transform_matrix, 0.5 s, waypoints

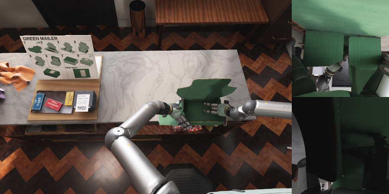R 575 -148 872, 48 4 -88, 0 100 5, 9, tips 0 -18 129, 23 80 144, 0 9 127, -23 78 145. L 537 59 890, 2 -82 -58, 100 3 -1, 126, tips 0 98 128, 23 -98 131, 0 -94 134, -23 -101 131. Base. Camera 200 338 1940, 40 -2 -92, -4 -100 1
right matrix: -0.876 0.005 0.482 0.575 0.029 0.999 0.042 -0.148 -0.481 0.051 -0.875 0.872; gripper: 0.009; thumb: 0.000 -0.018 0.129; index: 0.023 0.080 0.144; middle: 0.000 0.009 0.127; ring: -0.023 0.078 0.145
left matrix: -0.025 0.999 0.023 0.537 0.577 0.033 -0.816 0.059 -0.816 -0.007 -0.578 0.890; gripper: 0.126; thumb: 0.000 0.098 0.128; index: 0.023 -0.098 0.131; middle: 0.000 -0.094 0.134; ring: -0.023 -0.101 0.131
base: 0.000 0.000 0.000

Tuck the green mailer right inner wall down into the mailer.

right matrix: -0.841 0.010 0.542 0.573 0.038 0.998 0.042 -0.146 -0.540 0.056 -0.840 0.876; gripper: 0.000; thumb: 0.000 -0.014 0.128; index: 0.023 0.078 0.144; middle: 0.000 0.007 0.128
left matrix: -0.004 1.000 0.013 0.536 0.572 0.013 -0.820 0.057 -0.820 0.004 -0.572 0.889; thumb: 0.000 0.094 0.132; index: 0.023 -0.099 0.131; middle: 0.000 -0.095 0.134; ring: -0.023 -0.103 0.128
base: 0.000 0.000 0.001
